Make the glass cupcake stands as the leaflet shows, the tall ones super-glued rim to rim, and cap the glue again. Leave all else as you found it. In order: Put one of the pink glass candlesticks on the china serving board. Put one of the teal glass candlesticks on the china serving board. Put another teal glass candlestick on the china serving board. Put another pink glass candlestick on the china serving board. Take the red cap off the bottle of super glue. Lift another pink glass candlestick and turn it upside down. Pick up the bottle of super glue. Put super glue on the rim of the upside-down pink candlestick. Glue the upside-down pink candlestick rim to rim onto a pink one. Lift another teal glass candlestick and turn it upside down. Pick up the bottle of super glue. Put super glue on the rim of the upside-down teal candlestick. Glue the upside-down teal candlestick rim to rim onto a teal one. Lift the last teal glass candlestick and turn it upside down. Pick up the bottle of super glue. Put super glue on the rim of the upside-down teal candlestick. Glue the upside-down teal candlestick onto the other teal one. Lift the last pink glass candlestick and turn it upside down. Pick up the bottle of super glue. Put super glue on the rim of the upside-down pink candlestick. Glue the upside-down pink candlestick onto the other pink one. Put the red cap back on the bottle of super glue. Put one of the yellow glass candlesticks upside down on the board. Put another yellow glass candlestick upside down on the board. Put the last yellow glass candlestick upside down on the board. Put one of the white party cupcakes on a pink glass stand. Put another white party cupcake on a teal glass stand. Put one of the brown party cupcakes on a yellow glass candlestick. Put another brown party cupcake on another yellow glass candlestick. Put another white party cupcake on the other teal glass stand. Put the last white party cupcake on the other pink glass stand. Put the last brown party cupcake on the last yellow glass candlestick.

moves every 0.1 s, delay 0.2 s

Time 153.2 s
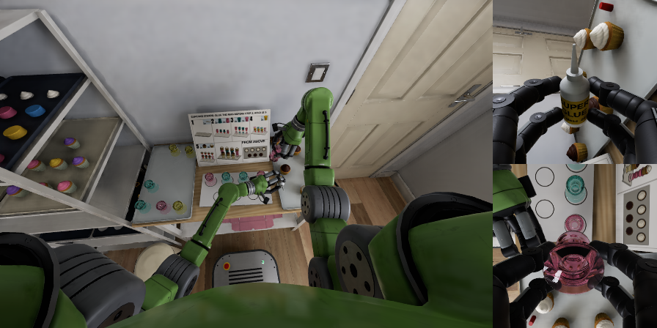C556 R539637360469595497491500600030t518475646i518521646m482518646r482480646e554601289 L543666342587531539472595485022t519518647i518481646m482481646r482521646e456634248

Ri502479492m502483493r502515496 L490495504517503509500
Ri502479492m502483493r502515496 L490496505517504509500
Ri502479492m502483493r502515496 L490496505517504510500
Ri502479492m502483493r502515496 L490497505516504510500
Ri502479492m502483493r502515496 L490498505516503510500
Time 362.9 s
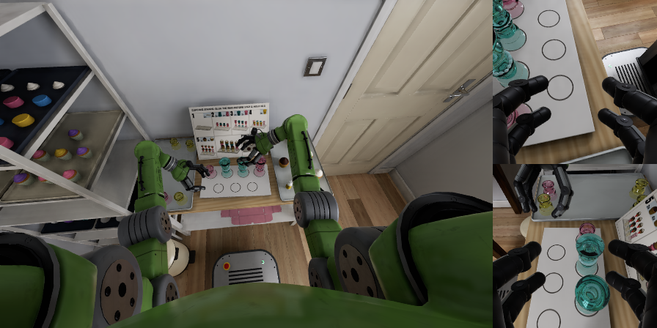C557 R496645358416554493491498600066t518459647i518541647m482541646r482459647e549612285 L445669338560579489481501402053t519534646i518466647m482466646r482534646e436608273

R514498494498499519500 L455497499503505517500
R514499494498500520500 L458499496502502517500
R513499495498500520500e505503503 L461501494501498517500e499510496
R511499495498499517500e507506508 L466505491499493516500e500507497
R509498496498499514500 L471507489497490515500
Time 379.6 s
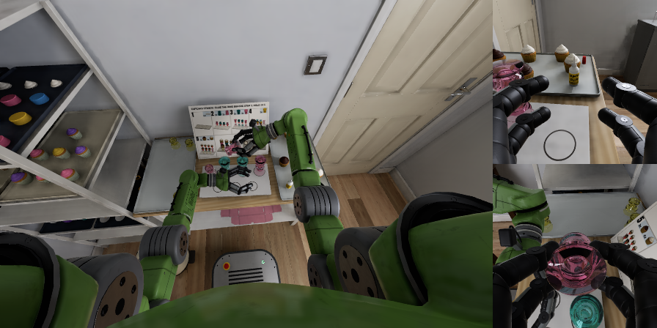C557 R487636360419558494492499600027t519478646i518521646m482522646r482481646e543605288 L506670338597522511511500401052t519534646i518466647m482466647r482534647e448619263

R476496504501500481500 L533514502500496502500
R476496503502500481500 L531513503500496501500
R476496502502499481500 L531512504500496500500
R476496502502499481500 L532512503500496500500
R478496502502500483500 L531511503501496500500
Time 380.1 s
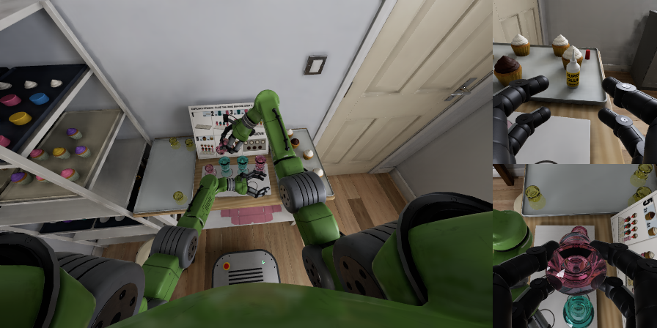C557 R475636363444583495491500600027t519478646i518521646m482522646r482481646e531597295 L525679339596525516516500401052t519534646i518466647m482466647r482534647e454623264

R481497501502500486500 L530511504501496500500
R487497500501500490500i501482494m501481494r501518493 L526510503500497500500
R492497500501500494500 L521509502500498500500
R497498499501500497500 L515508502500498500500
L512506502
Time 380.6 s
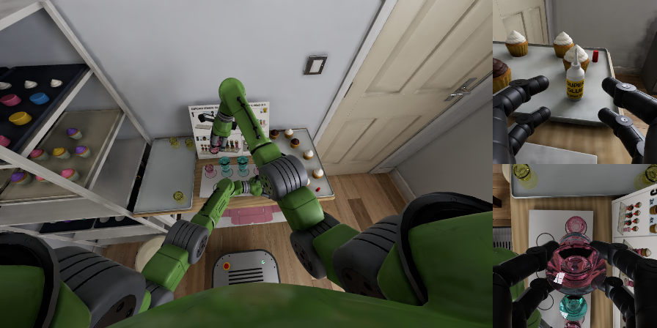C557 R466635364467594497490500600027t519479646i518521646m482522646r482481646e521590299 L540685341595525521521501402052t519534646i518466647m482466647r482534647e460626268

L507504501
Ri501482494m501481494r501518493 L504503501
Ri501482494m501481494r501518493
Ri501482493m501481493r501518493
Ri501482493m501481493r501518493
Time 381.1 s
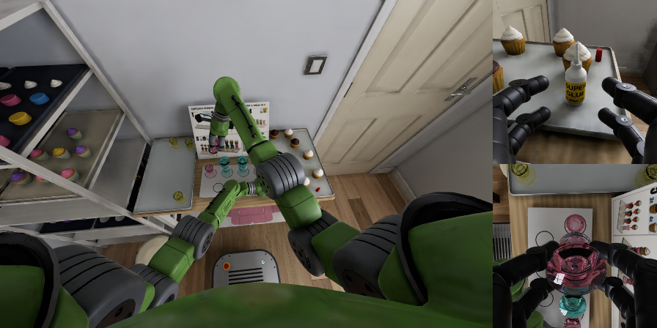C557 R465635364469595497490500600027t519479646i518521646m482522646r482481646e520590299 L544689342594525522523501403052t519534646i518466647m482466647r482534647e461626270

Ri501482494m501481493r501518493
Ri501482494m501481494r501518493
Ri501482494m501481494r501518493 L502500499
Ri501482494m501481494r501518493 L503500500e501503501
Ri501482494m501481494r501518493 L506501500
Ri501482494m501481493r501518493 L509502500
Ri501482494m501481493r501518493 L511502501
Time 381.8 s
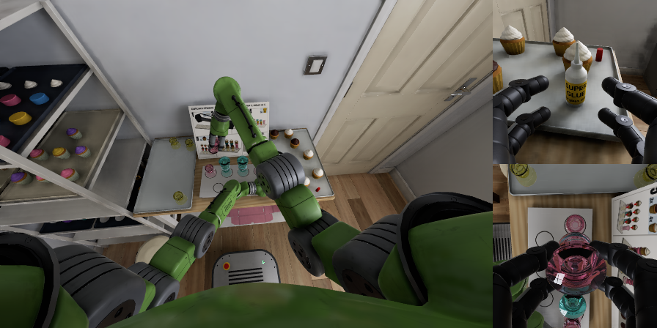C557 R465635364469595497490500600027t519479646i518521645m482522646r482481646e520590299 L545689343594525522523501403052t519534646i518466647m482466647r482534647e462627271

Ri501482494m502481493r501518493 L513503501
Ri502482494m502481494r502518493 L513503501
Ri502482494m502481494r502518493 L513503502
Ri502482494m502481493r502518493 L511503501
Ri502482494m502481493r502518493 L509503501
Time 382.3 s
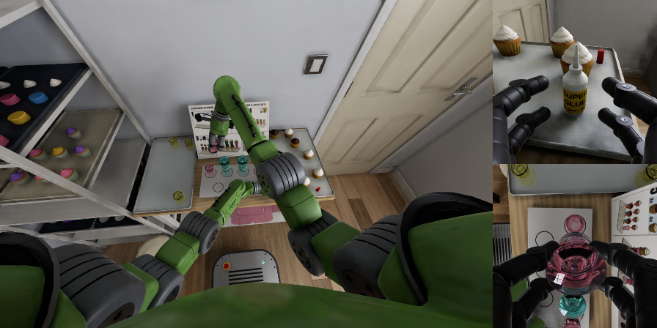C557 R465634364469595497490500600027t519479646i518521645m482522646r482481646e520589299 L551690344594525522523501403052t519534646i518466647m482466647r482534647e466627274

Ri502482494m502481493r502518493 L506502500
Ri502482494m502481493r502518493 L504501499
Ri502482494m502481493r502518493
Ri502482494m502481493r502518493 L500499499
Ri502482494m502481493r502518493
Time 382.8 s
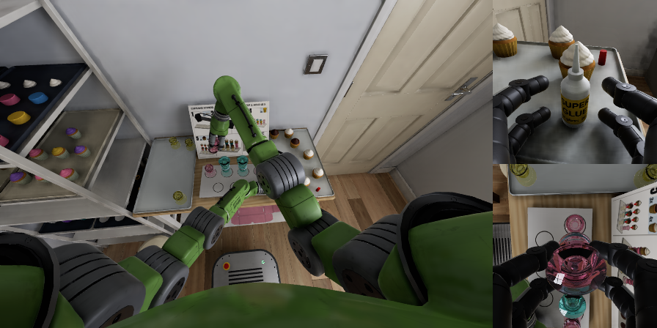C557 R465634364469595497490500600027t519479646i518521645m482522646r482481646e520589299 L555691344594525522523501403052t519534646i518466647m482466647r482534647e468627276

Ri502482494m502481493r502518493
Ri502482494m502481493r502518493 Lt500498500i500503500m500503500r500497500
Ri502482494m502481493r502518493 Lt500495500i500506500m500505500r500494500
Ri502482494m502481493r502518493 Lm500505500
Ri502482494m502481493r502518493 Lt500495500i500506500m500505500r500494500
Ri502482494m502481493r502518493 Lt500495500i500506499m500505500r500494499
Ri502482494m502481493r502518493 Lt500495500i500506500m500505500r500494500
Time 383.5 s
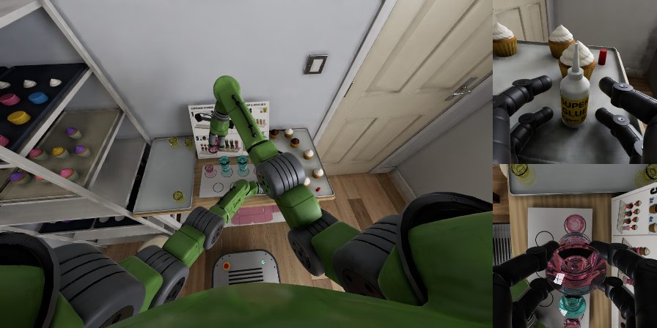C557 R465634364469595497490500600027t519479646i518521645m482522646r482481646e520589299 L555691344594525522523501403043t519530646i518471647m482470647r482529647e468627276

Ri502482494m502481493r502518493 Lt500495500i500506500m500505500r500494500
Ri502482494m502481493r502518493 Lt500495500i500505500m500505500r500495500
Ri502482494m502481493r502518493 Lt500495500i500506500m500505500r500494500
Ri502482494m502481493r502518493 Lt500496500i500506500m500505500r500494500
Ri502482494m502481493r502518493 Lt500496500i500505500m500505500r500499500
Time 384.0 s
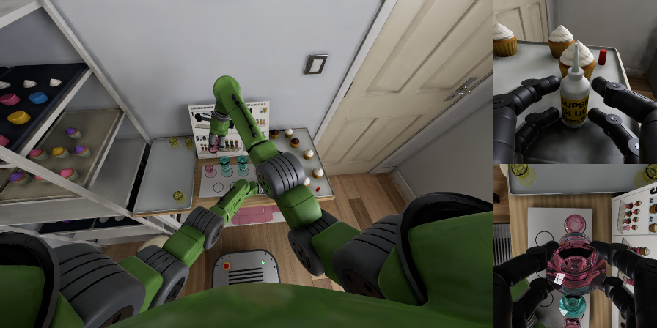C557 R465634364469595497490500600027t519479646i518521645m482522646r482481646e520589299 L555691344594525522523501403026t519521646i518479647m482478647r482521647e468627276

Ri502482494m502481493r502518493 Lt500499500i500502499m500502500r500498499
Ri502482494m502481493r502518493 Lt500496499i500507497m500506498r500492497
Ri502482494m502481493r502518493
Ri502482494m502481493r502518493
Ri502482494m502481493r502518493
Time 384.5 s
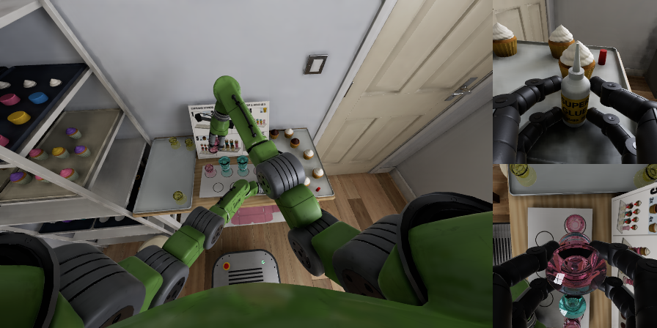C557 R465634364469595497490500600027t519479646i518521645m482522646r482481646e520589299 L555691344594525522523501403023t519520647i518481647m482480647r482519647e468627276

Ri502483494m502481493r502518493
Ri502483494m502481493r502518493 Lr500493498
Rt499513495i502482494m502481493r502518493
Ri502482494m502481493r502518493
Ri502483494m502481493r502518493
Rt499513496i502483494m502481493r502518493
Ri502482494m502481493r502518493
Ri502482494m502481493r502518493
Ri502483494m502481493r502518493
Ri502483494m502481493r502518493
Ri502483494m503481493r502518493
Ri503483494m503481493r502518493
Ri503483494m503481493r503518493
Ri503483494m503481493r503518493
Ri503483494m503481493r503518493 L500497499
Ri503483494m503481493r503518493 L500495499
Ri503483494m503481493r503518493 L500491499
Ri503483494m503481493r503518493 L500488499
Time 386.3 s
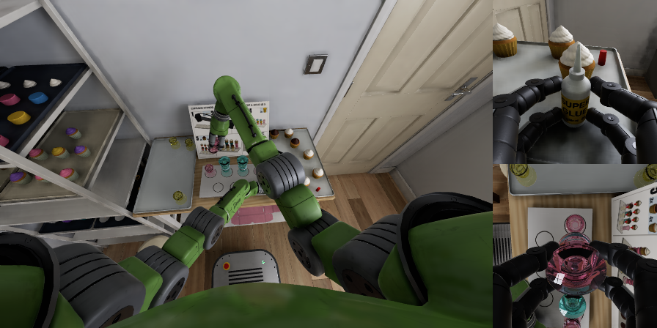C557 R465634364469595497490500600027t518478646i518521645m482522646r482481646e520589299 L555691344594525522523501403023t519520647i518481647m482480647r482519647e468627276

Ri503483494m503481493r503518493 L500486499502501500500
Ri503483494m503481493r503518493 L499485499504501501500
Ri503483494m503481493r503518493 L497484499507502502500
Ri503483494m503481493r503518493 L495484499509503502500
Ri503483494m503481493r503518493 L494485498512505503500
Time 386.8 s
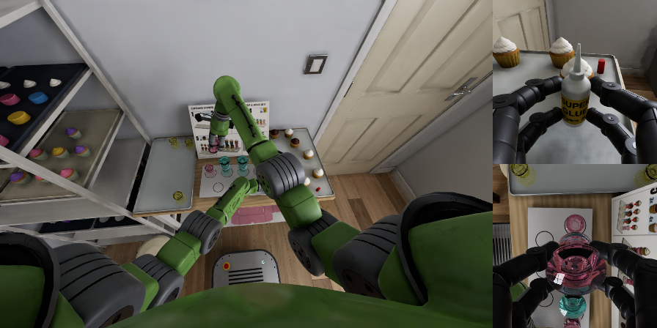C557 R465634364469595497490500600027t518478646i518521645m482522646r482481646e520589299 L554684344594525522521507402023t519520647i518481647m482480647r482519647e466625272

Ri503483494m503481493r503518493 L494486498515505503500
Ri503483494m503481493r503518493 L494487499516505503500
Ri503483494m503481493r503518493 L494487498515505504500t500495498i500505499
Ri503483494m503481493r503518493 L492487498515506504500
Ri503483494m503481493r503518493 L491487498516506503500
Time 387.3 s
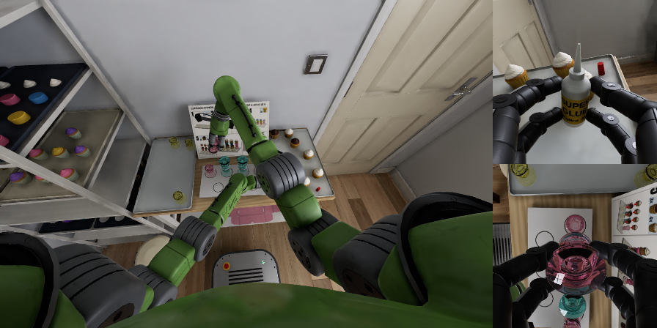C557 R465634364469595497490500600027t518478646i518521645m482522646r482481646e520589299 L551676344594526520510535407023t519520647i518481647m482480647r482519647e462625268

Ri503483494m503481493r503518493 L487488498516506503500
Ri503483494m503481493r503518493 L483489498515506503500i500507498m500506498
Ri503483494m503481493r503518493 L478491498515506503500
Ri503483494m503481493r503518493 L474493498515506502500
Ri503483494m503481493r503518493 L472495497515506502500
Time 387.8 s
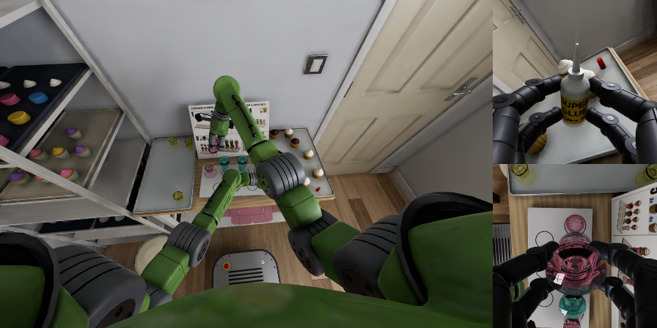C557 R465634364469595497490500600027t518478646i518521645m482522646r482481646e520589299 L543671343595526518499558418023t519519646i518481647m482480647r482519647e458626264

Ri503483494m503481493r503518493 L472495497515507502500
Ri503483494m503481493r503518493 L473495498516507502500
Ri503483494m503481493r503518493 L472495498516507502500
Ri503483494m503481493r503518493 L472494499515506502500
Ri503483494m503481493r503518493 L472493499515506502500
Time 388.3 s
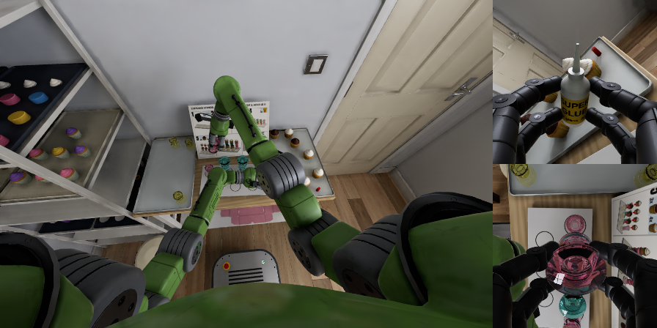C557 R465634364469595497490500600027t518478646i518521645m482522646r482481646e520589299 L528668342596526514488578439023t519519646i518481647m482480647r482519647e453627262

Ri503483494m503481493r503518493 L473494498515507502500
Ri503483494m503481493r503518493 L473494497515507502500
Ri503483494m503481493r503518493 L473494497515507502500
Ri503483494m503481493r503518493 L473493498515507502500
Ri503483494m503481493r503518493 L473492499515507502500
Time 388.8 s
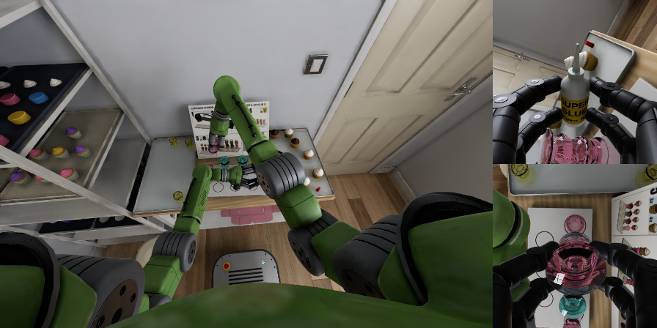C557 R465634364469595497490500600027t518478646i518521645m482522646r482481646e520589299 L513665341596526510479591464023t519519646i518481647m482480647r482519647e450628261

Ri503483494m503481493r503518493 L473493499515506502500
Ri503483494m503481493r503518493 L472494500516505502500
Ri503483494m503481493r503518493 L470495501516504503500
Ri503483494m503481493r503518493 L467496504516503503500
Ri503483494m503481493r503518493 L464496506516502503500
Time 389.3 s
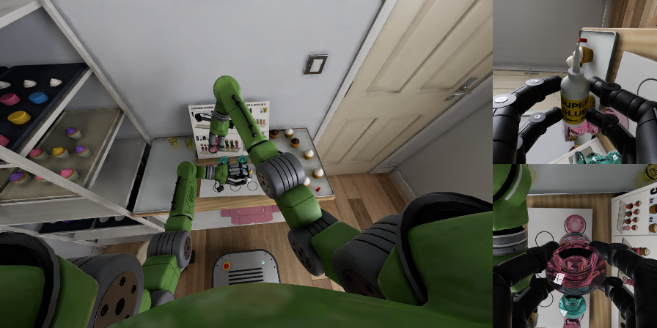C557 R465634364469595497490500600027t518478646i518521645m482522646r482481646e520589299 L498662341596528508473596494023t519519646i518481647m482480647r482519647e446627261

Ri503483494m503481493r503518493 L463495507516501503500e490496507
Ri503483494m503481493r503518493 L462496507516500503500
Ri503483494m503481493r503518493 L462496507517500502500
Ri503483494m503481493r503518493 L463498506517501503500
Ri503483494m503481493r503518493 L463498506516501503500
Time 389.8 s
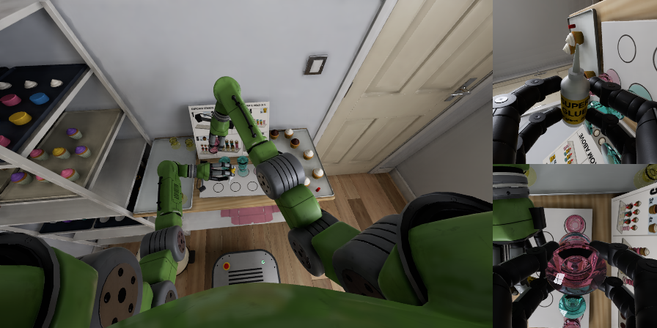C557 R465635364469595497490500600027t518478646i518521645m482522646r482481646e520590299 L478661345595529515468592523023t519519646i518481647m482480647r482519647e441627264

Ri503483494m503481493r503518493 L463498506516500503500
Ri503483494m503481493r503518493 L463498507516500503500
Ri503483494m503481493r503518493 L465497509516500503500
Ri503483494m503481493r503518493 L470498511516499504500
Ri503483494m503481493r503518493 L477499513515497505500
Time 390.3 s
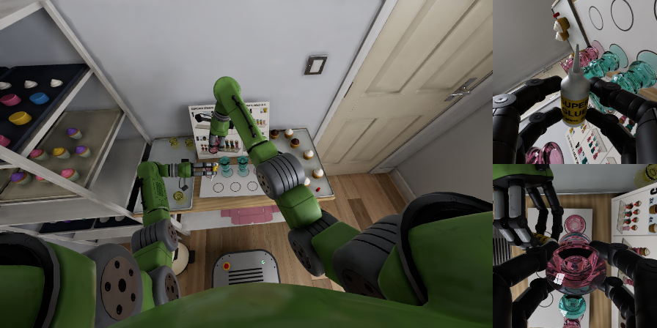C557 R465635364469595497490500600027t518478646i518521645m482522646r482481646e520590299 L456661350593527524464578551023t519519646i518481647m482480647r482519647e433626268

Ri503483494m503481493r503518493 L487501515514495506500
Ri503483494m503481493r503518493 L494503517514493507500
Ri503483494m503481493r503518493 L499504517514492507500
Ri503483494m503481493r503518493 L500503518514491507500
Ri503483494m503481493r503518493 L501503518513491506500
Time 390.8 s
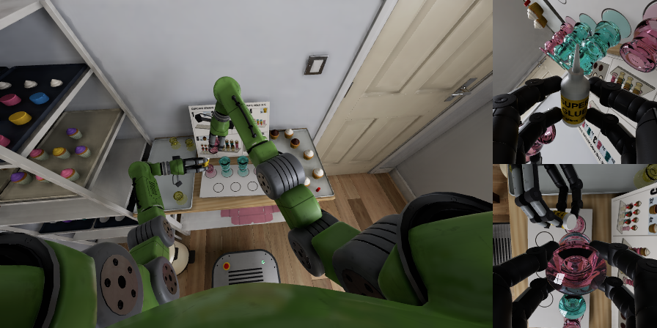C557 R465635364469595497490500600027t518478646i518521645m482522646r482481646e521590299 L451662358588529538452560564023t519519646i518481647m482480647r482519647e432628269

Ri503483494m503480493r503518493 L502503518513492506500
Ri503483494m503480493r503518493 L502504515511493506500
Ri503483494m503481493r503518493 L502505512509493505500
Ri503483494m503481493r503518493 L502506508506495503500
Ri503483494m503481493r503518493 L502505504504497502500
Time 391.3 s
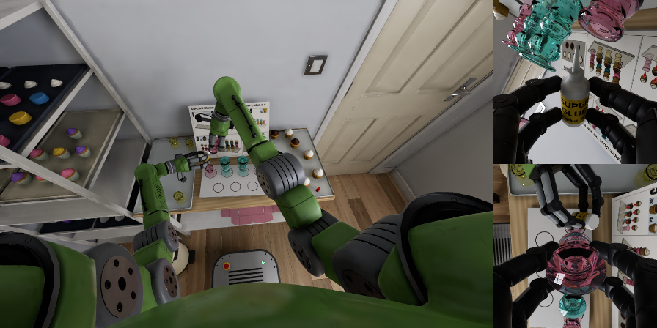C557 R465635364469595497490500600027t518478646i518521645m482522646r482481646e520590299 L450665368579527555439540568023t519519646i518481647m482480647r482519647e435632266

Ri503483494m503480493r503518493 L502503501
Ri503483494m503480493r503518493 L502502499
Ri503483494m503480493r503518493
Ri503483494m503481493r503518493
Ri503483494m503481493r503518493
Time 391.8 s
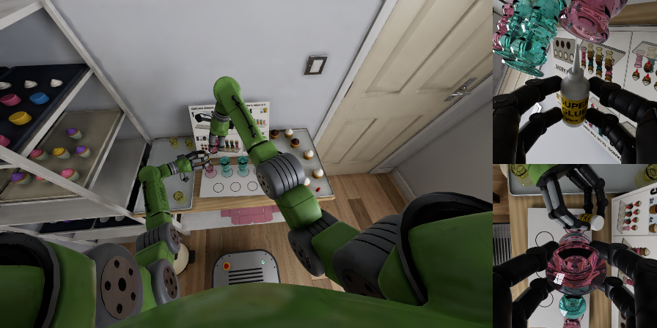C557 R465635364469595497490500600027t518478646i518521645m482522646r482481646e520590299 L450667369577527558436537568023t519519646i518481647m482480647r482519647e435633266

Ri503483494m503480493r503518493
Ri503483494m503480493r503518493
Ri503483494m503480493r503518493 L501500499
Ri503483494m503481493r503518493 L500501499
Ri503483494m503481493r503518493 L500502498
Ri503483494m503480493r503518493 L500503498
Ri503483494m503480493r503518493 L501504498
Ri503483494m503480493r503518493 L501503499
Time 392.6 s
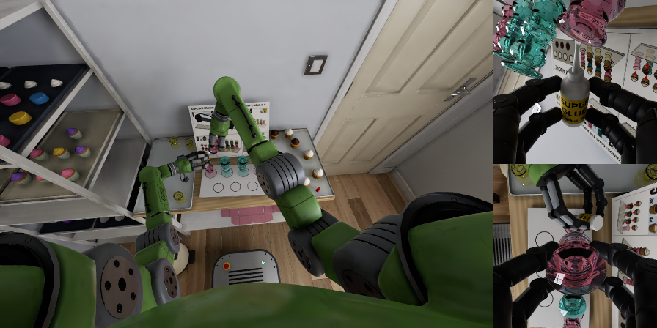C557 R465635364469595497490500600027t518478646i518521645m482522646r482481646e520590299 L450668369577527558436537568023t519519646i518481647m482480647r482519647e435633266

Ri503483494m503480493r503518493 L501502499
Ri503483494m503480493r503518493 L500501499
Ri503483494m503480493r503518493
Ri503483495m503480493r503518493 L501499499
Ri503483495m503480493r503518493
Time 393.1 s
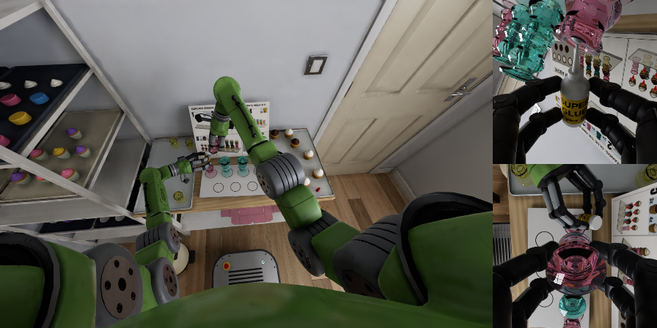C557 R465635364469595497490500600027t518478646i518521646m482522646r482481646e520590299 L450670369577527558436537568023t519519646i518481647m482480647r482519647e435633266

Ri503483494m503480493r503518493
Ri503483494m503480493r503518493
Ri503483494m503480493r503518493 L502499497
Ri503483494m503480493r503518493 L504499496
Ri503483494m503480493r503518493 L505499496
Ri503483495m503480493r503518493 L506499496
Ri503483495m503480493r503518493 L506499497
Ri503483495m503480493r503518493 L506499497
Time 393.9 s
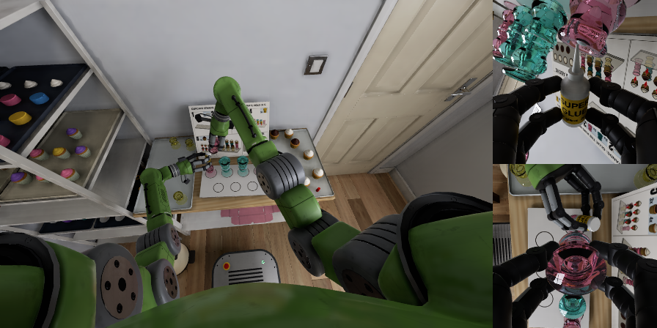C557 R465635364469595497490500600027t518478646i518521645m482522646r482481646e521590299 L451670368577527558436537568023t519519646i518481647m482480647r482519647e436633265

Ri503483494m503480493r503518493 L506498498
Ri503483494m503480493r503518493 L507499499
Ri503483494m503480493r503518493 L506499500
Rt499513495i503483494m503480493r503518493 L506499500
Ri503483495m503480493r503518493 L506499501
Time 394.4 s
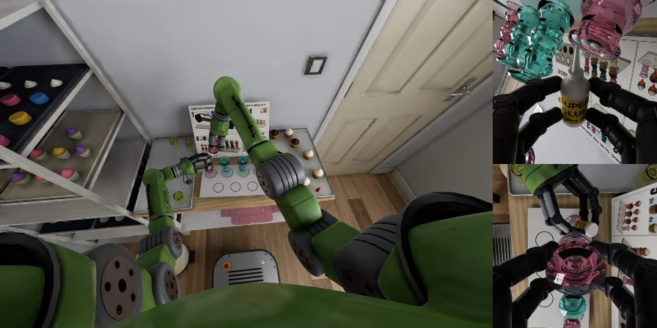C557 R465635364469595497490500600027t518478646i518521646m482522646r482481646e520590299 L454670368577527558436537568023t519519646i518481647m482480647r482519647e437634263

Ri503483495m503480493r503518493 L505500501
Ri503483495m503480493r503518493 L505500502
Ri503483494m503480493r503518493 L505499502
Ri503483494m503480493r503518493 L504499503
Ri503483495m503480493r503518493 L503499503
